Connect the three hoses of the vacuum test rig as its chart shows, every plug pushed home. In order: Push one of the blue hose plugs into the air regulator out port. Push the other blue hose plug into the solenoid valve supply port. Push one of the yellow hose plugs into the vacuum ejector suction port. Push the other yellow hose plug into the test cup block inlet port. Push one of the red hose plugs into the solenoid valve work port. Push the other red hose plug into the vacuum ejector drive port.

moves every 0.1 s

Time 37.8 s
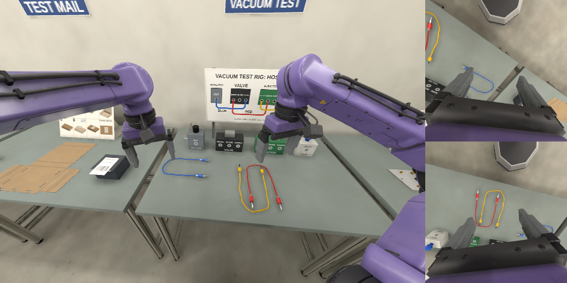C536 R546573331500600500405500468094e612550290 L456577329500600500405500468094e430516249 E482536

hold
R500498500 L500498500
R500492500e500492500 L500492500e500492500
R500484500e500484500 L500484500e500484500
R500476499e500476500 L500475500e500476500
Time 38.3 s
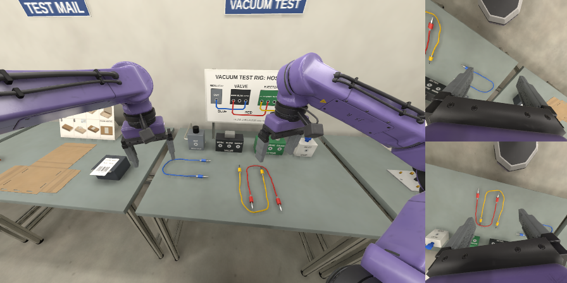C537 R546573331500600500405500468094e612550290 L456576329500600500405500468094e430516249 E482536

R500470499e499472499 L500470499e501474499
R500469499e499471499 L500469499e501474499
R500471500e499473500 L500472500e500475499
R500475500e500475500 L500475500e500475500
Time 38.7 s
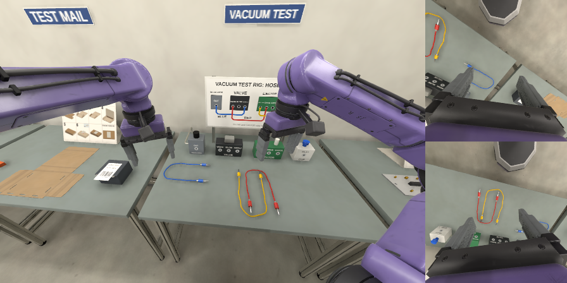C536 R546571331500600500405500468094e611549290 L456575329500600500405500468094e431516249 E482536

R500475500e500475500 L500475500e500475500
R500476500e500475500 L500476500e500475500
R500475500e500475500 L500476500e500475500
R499475500e500475501 L500475500e500475500
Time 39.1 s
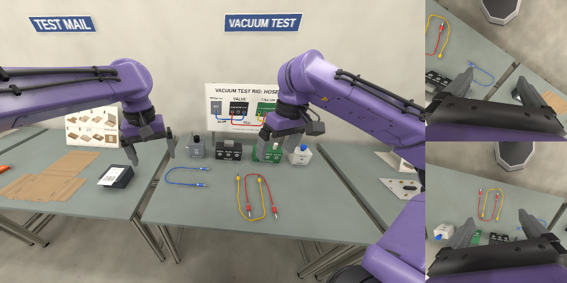C536 R546572331500600500405500468094e611549290 L456575329500600500405500468094e431516249 E482536

R499476500e500476501 L499476500e500475500
R500480500e501478501 L499480500e499475500
R500488500e502485500 L500488500e499481500
hold
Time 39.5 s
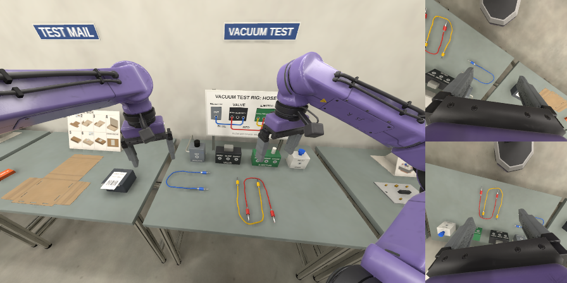C536 R546573331500600500405500469094e612550290 L456577329500600500405500468094e430516249 E482536

hold
R500499500 L500499500
hold
hold
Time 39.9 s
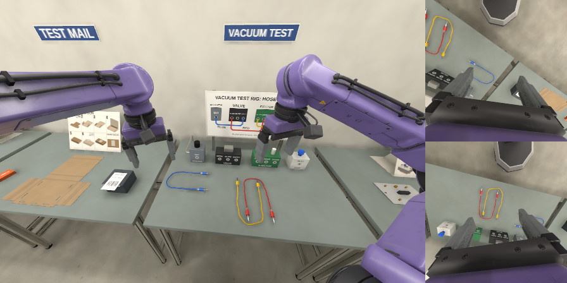C536 R546573331500600500405500468094e612550290 L456577329500600500405500468094e430516249 E482536

hold
B503500496
B510500486
B519500471
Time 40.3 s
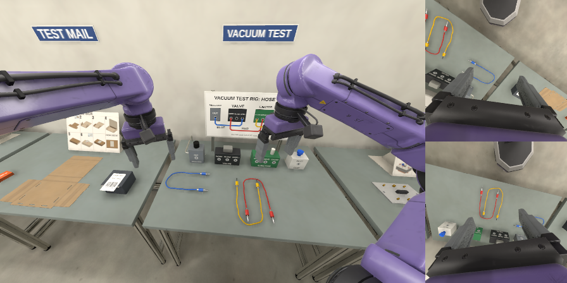C536 R546573331500600500405500468094e612550291 L456577330500600500405500468094e430516251 E482536

R501501503 B529499457
L501502505 B538498444
B545497434
L502501503 B550497428
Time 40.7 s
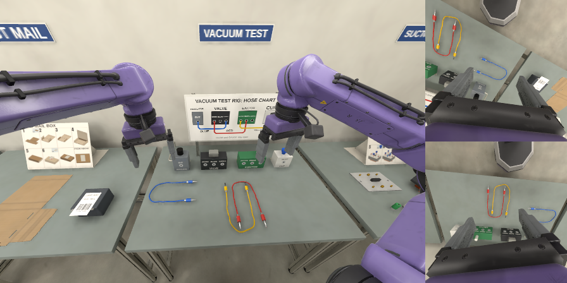C536 R546573331500600500405500468094e612550290 L456577330500600500405500468094e431516250 E482536

B553496425
R501500500 B554496423
B552496424
B549497430
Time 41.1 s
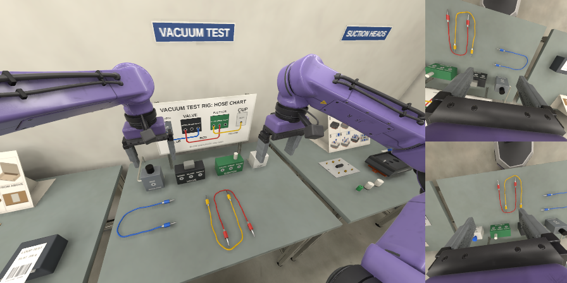C537 R546573331500600500405500468094e612550290 L456577329500600500405500468094e431516249 E482536

B544497437
B537498447
B528498459
B518499474
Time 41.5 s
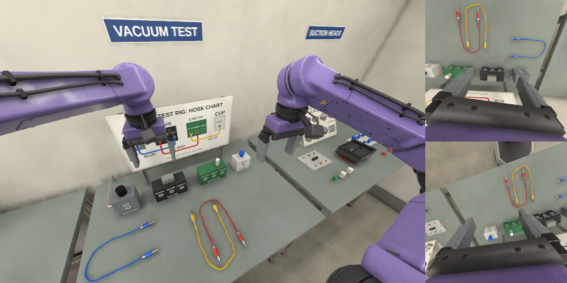C537 R546574331500600500405500468094e612550289 L456577329500600500405500468094e431516249 E482536

R499498496 L499498496 B508499489
R498498497
R498498497 L498498496
hold
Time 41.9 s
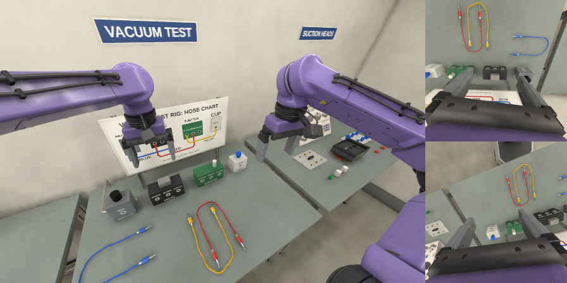C536 R546573331500600500405500468094e612550290 L456577329500600500405500468094e431516250 E482536

hold
hold
hold
L500500499
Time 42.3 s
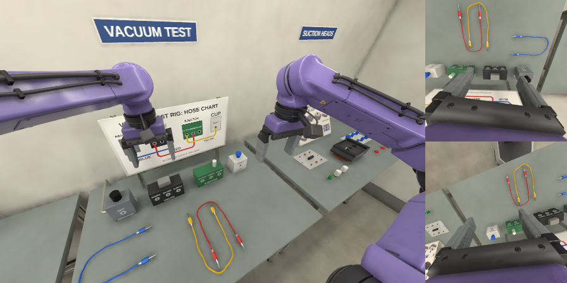C537 R546573331500600500405500468094e612550290 L456577329500600500405500468094e430516249 E482536

hold
hold
hold
hold
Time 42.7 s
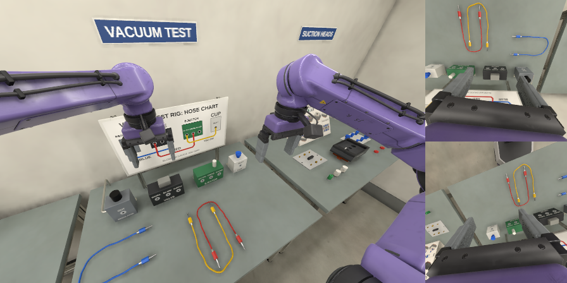C536 R546573331500600500405500468094e612550290 L456577329500600500405500468094e431516250 E482536

B500500500 E504506
E515525
E528548
E534559
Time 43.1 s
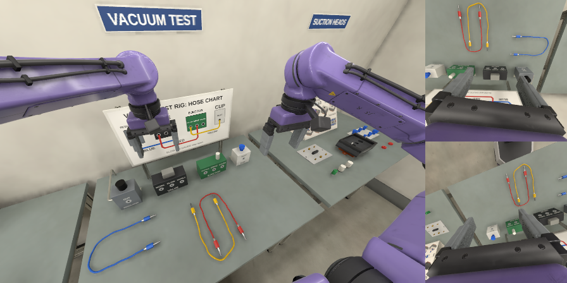C541 R551572330500600500404500473094e614549286 L461575332500600500404500473094e431514253 E484541

E527548
hold
hold
hold
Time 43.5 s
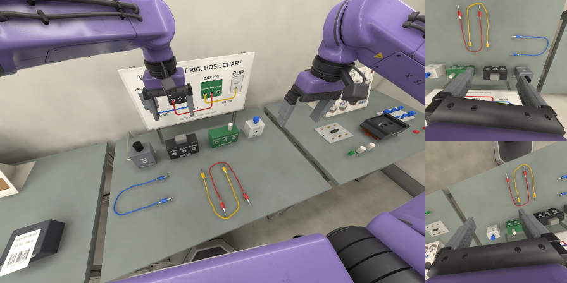C550 R559568327500600500402500482094e619545277 L470572337500600500402500482094e434511261 E490550

hold
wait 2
L496510499501504500460
L491522499502508500460
L484538498503513500460
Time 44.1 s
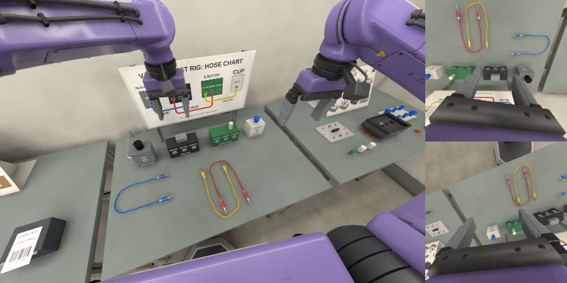C550 R560568327500600500402500482094e619545276 L470574337500600501401500484068e432511261 E490550

L480547498504518500486
L477555498505523500500
L476558498506526500500e467511506
L476559497506528499500e463515508
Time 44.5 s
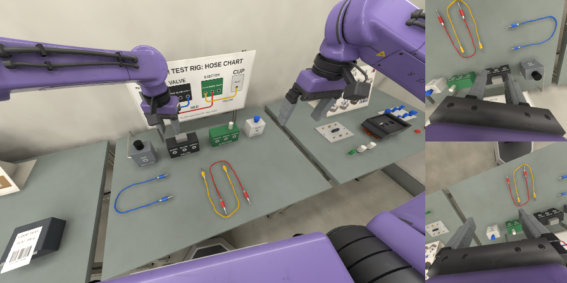C550 R560568327500600500402500482094e619545276 L462593336501600506401500512040e423513262 E490550

L477559497507529498500e462519509
L477560497507530498500e462522510
L477560497507530497500
L477560497506531497500
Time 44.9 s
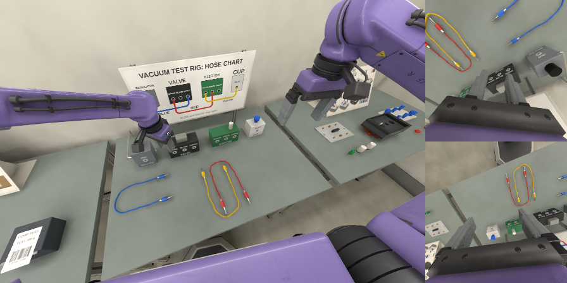C550 R560568327500600500402500482094e619545276 L455612336506599512409500542040e410521266 E490550

L477560496506531496500
L477560496505530496500
L476559496505529495500e460547507
L474558495504528495500e461551504
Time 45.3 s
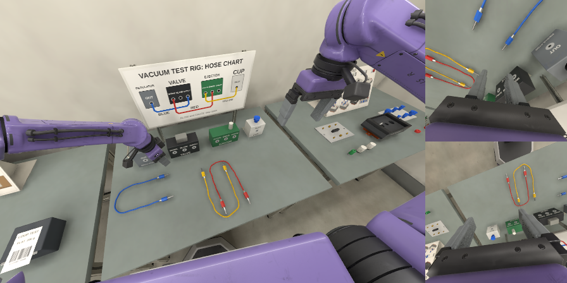C550 R560568327500600500402500482094e619545276 L446636334518597514435500576040e396535270 E490550

L473557495504526495500e463553500
L473550495503522496500
L475541495502517497500
L480529496502512498500
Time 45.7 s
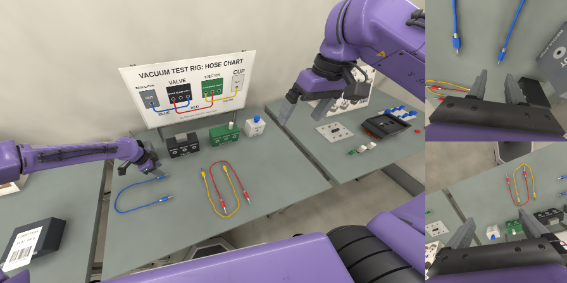C550 R560568327500600500402500482094e620545276 L438653333526596512458501591040e385552270 E490550

L485520497501508498500
L492510498
L496504499500502500500
hold
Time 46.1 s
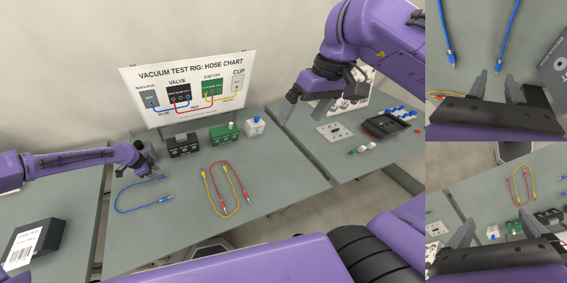C550 R560568327500600500402500482094e619545276 L432660332530595510467500594040e382557268 E490550

L500500500
hold
L500501500
L500506501
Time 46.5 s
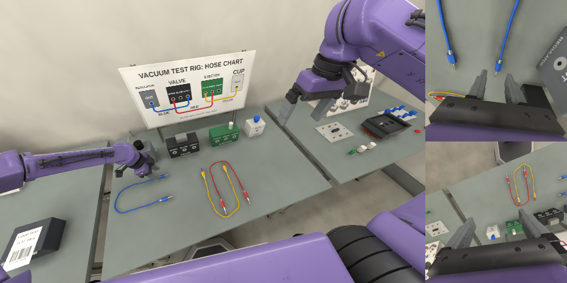C550 R560568327500600500402500482094e619545276 L432660332529595510467500594040e382557269 E490550

L500512501
L500519502
L500523502
L500523502
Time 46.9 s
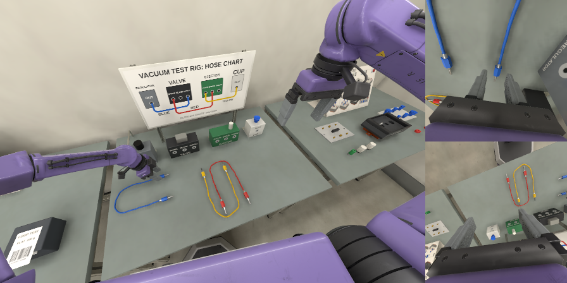C550 R560568327500600500402500482094e619545277 L432666332529595510467500594040e383560271 E490550

L500519502
L500513502
L500509501
L500505500
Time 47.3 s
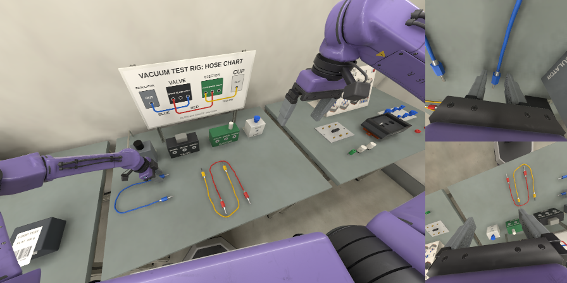C550 R560568327500600500402500482094e619545276 L432672333529595510467500594040e385563273 E490550

hold
hold
L500500500500500500487
hold
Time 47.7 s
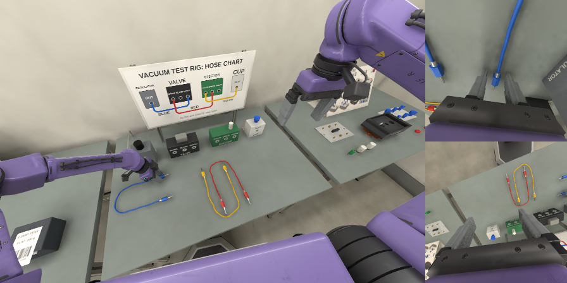C550 R560568327500600500402500482094e619545276 L432672333529595510467500594027e385564274 E490550

hold
hold
L500499500500500500473
hold
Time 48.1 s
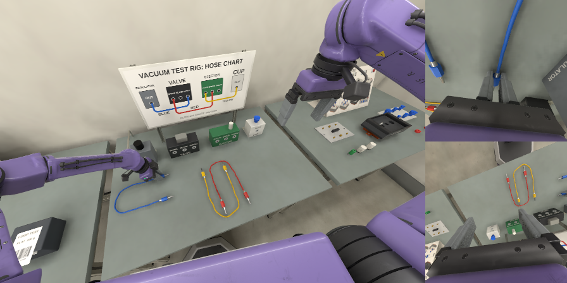C550 R560568327500600500402500482094e619545276 L432672333529595510467500594017e385564274 E490550

hold
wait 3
L498491498e495498494
L496481497500497500500
L495477497501489500500
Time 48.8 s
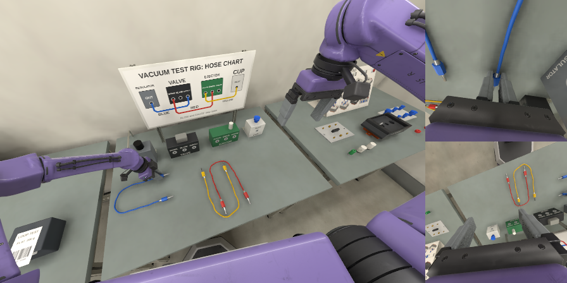C550 R560568327500600500402500482094e619545276 L432671332529595510467500594016e383562272 E490550

L495480498500479500500
L495484498500472500500
L494485499500468500500
L494486498500467500500
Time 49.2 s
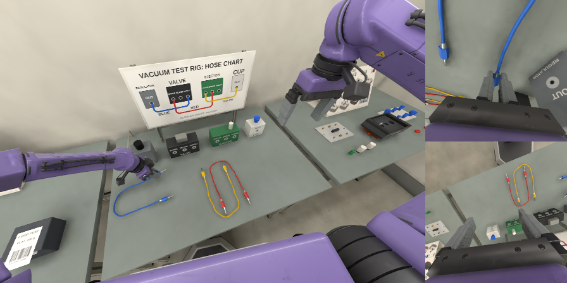C550 R560568327500600500402500482094e619545277 L430663332525595519440500580016e385552270 E490550

L493487498499467500500e525462505
L492488496499467500500e533462508
L491490496499467500500
L489492495500467500500
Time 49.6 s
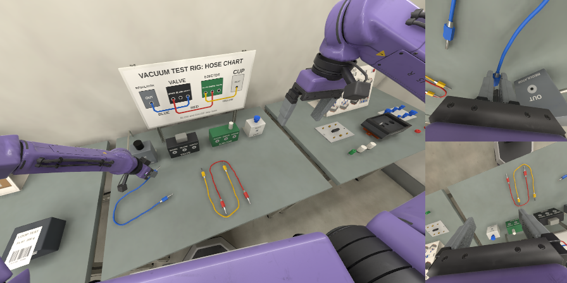C550 R560568327500600500402500482094e619545277 L427659331515595527413500549016e396538272 E490550

L488495495500467500500
L486499496500467500500
L485502500500467500500
L485505505500466500500
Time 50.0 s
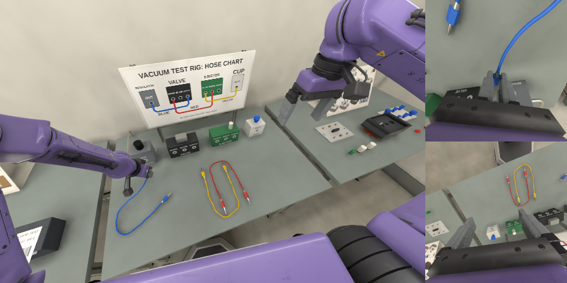C550 R560568327500600500402500482094e619545277 L423658329505595531401501515016e417529278 E490550

L487506509500467500500
L490507511500471500500
L493507512500477500500
L494507513500486501500
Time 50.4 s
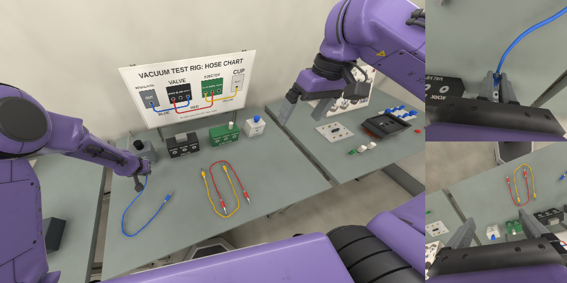C550 R560568327500600500402500482094e619545276 L419660332494595530403501477016e429531283 E490550

L494506513
L496505510
hold
hold
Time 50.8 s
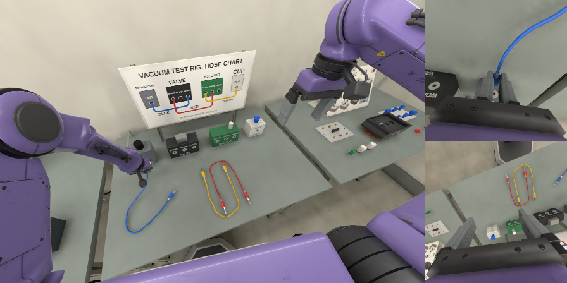C550 R560568327500600500402500482094e619545276 L417662336490595529405500468016e429534285 E490550

L500499500500500500500
hold
hold
hold
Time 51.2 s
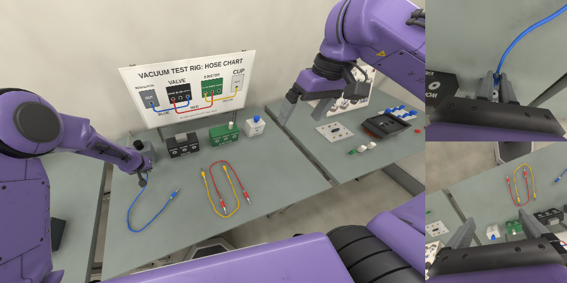C550 R560568327500600500402500482094e619545277 L417662337490595529405500468016e429534285 E490550

hold
hold
hold
hold
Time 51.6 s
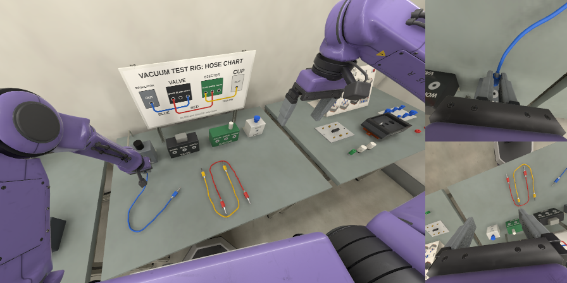C550 R560568327500600500402500482094e619545276 L417662337490595529405500468016e429534285 E490550

hold
L498500501
L496500502499499499500
L494499503
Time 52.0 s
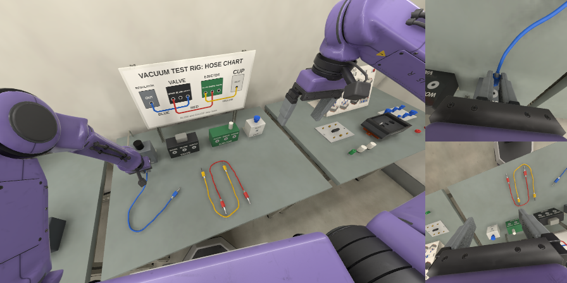C550 R560568327500600500402500482094e619545276 L416662337490595529405500468016e427534285 E490550

L494499504
L495499507
L496500510
L496500512
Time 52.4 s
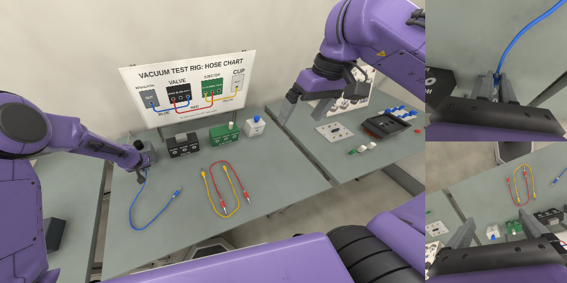C550 R560568327500600500402500482094e619545277 L414662340491595528405500467016e423535285 E490550

L495500512
L496500512
L496500512
L495500512
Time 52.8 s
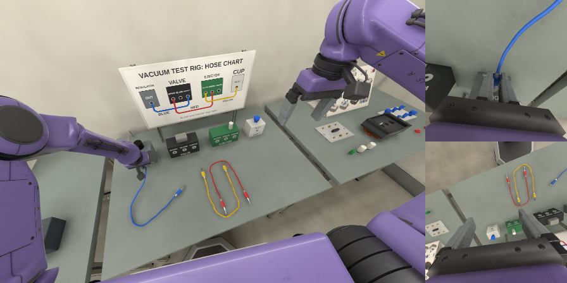C550 R560568327500600500402500482094e619545277 L413662343491596528405500468016e419537285 E490550

L495500515
L494500516e489507501
L494500516e490507501
L494500515
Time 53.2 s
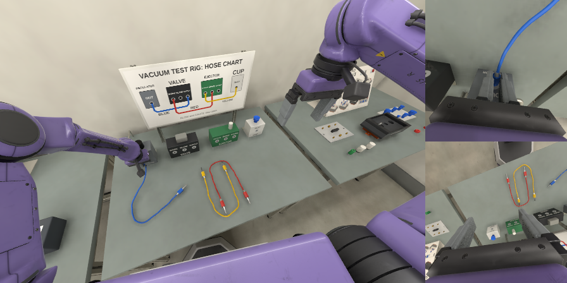C550 R560568327500600500402500482094e619545278 L412662347491596527405500468016e415540286 E490550

hold
hold
hold
hold
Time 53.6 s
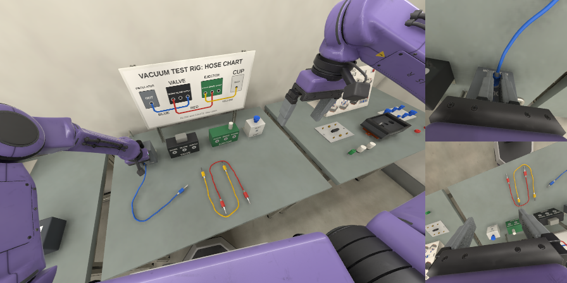C550 R560568327500600500402500482094e619545277 L411662348491596527405500467016e414541286 E490550

L499499503
L500499500
L501499498
L501499497
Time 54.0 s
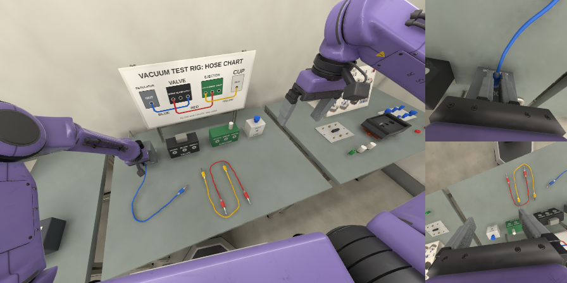C550 R560568326500600500402500482094e619545276 L412662347491596528405501467016e416540285 E490550

hold
hold
L500499499
hold
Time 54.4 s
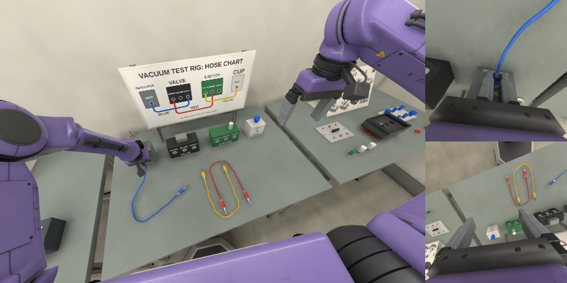C550 R560568326500600500402500482094e619545276 L412662347491595528405501467016e417539285 E490550

hold
hold
L500500500
hold
hold
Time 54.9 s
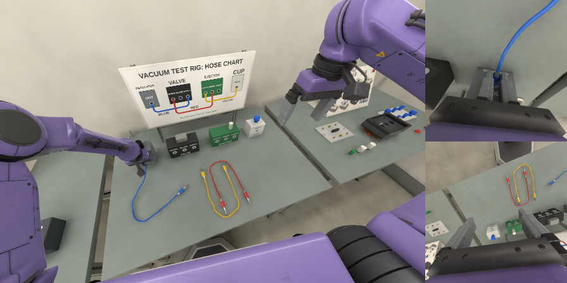C550 R560568327500600500402500482094e619545277 L412662347491595528405501467016e416540286 E490550

hold
L500500499500500500524
hold
hold
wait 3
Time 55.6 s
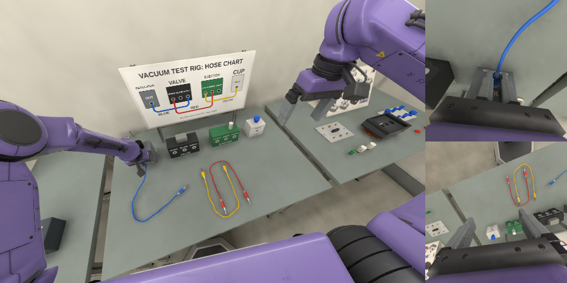C550 R560568327500600500402500482094e619545276 L412662347491595528405501468031e416540285 E490550

hold
hold
hold
L501493498
L503482493
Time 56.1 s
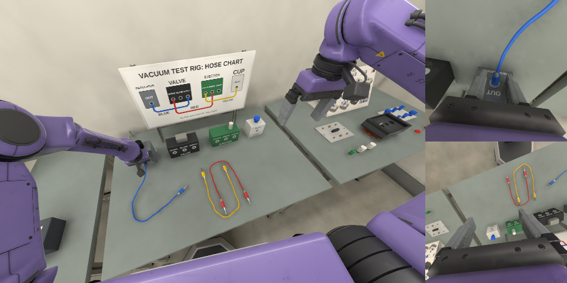C550 R560568327500600500402500482094e619545276 L412661347491595528405501467040e416539285 E490550

L510472485500503500500
L521467478500508500500
L533471472500516500500
L544479469500524500500
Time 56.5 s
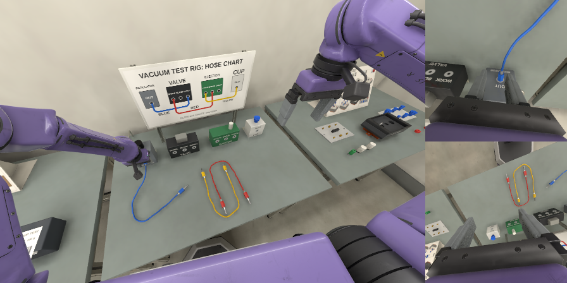C550 R560568327500600500402500482094e619545277 L418652340493595530403501476040e419529279 E490550

L549490468500531500500
L551498469500534500500
L549503470500534500500
L549506470500534500500
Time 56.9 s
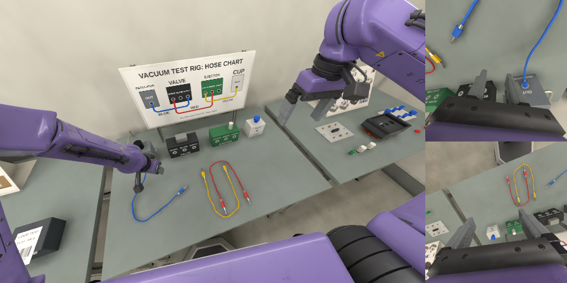C550 R560568327500600500402500482094e619545277 L438649328506595530402500519040e424523275 E490550

L549510469500534500500
L549514469500534499500
L544518471500531499500
L537522475499526499500e541510512
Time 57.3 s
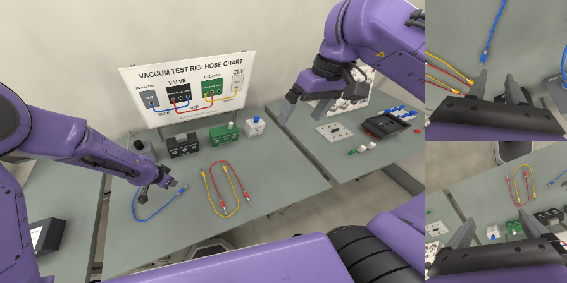C550 R560568327500600500402500482094e619545277 L454655318517595526417500556040e433523277 E490550

L527522480499520500500e543512511
L519519486500514500500e532513509
L511513492500508500500e517509506
Le506505504
